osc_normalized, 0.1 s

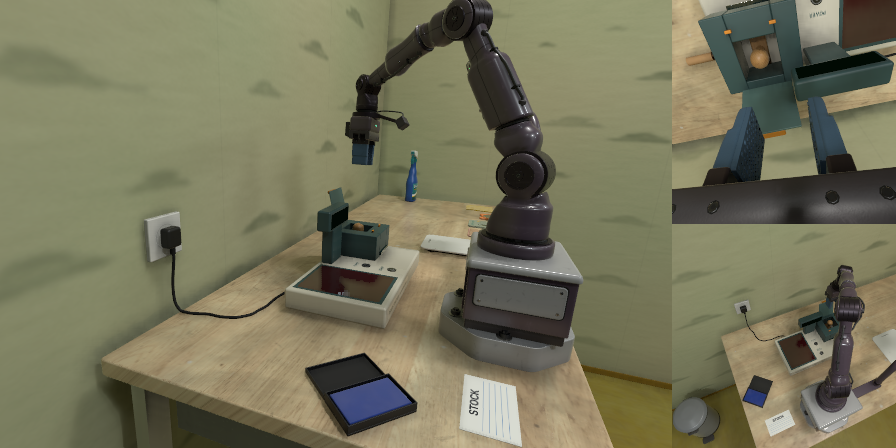R 362 -203 301, 0 9 -100, 0 100 9, 39. Camera 71 758 386, 34 -91 -25, -93 -36 4

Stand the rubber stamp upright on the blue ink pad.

[0.013, -0.064, -0.095, 0.008, 0.002, -0.008, 0.17]
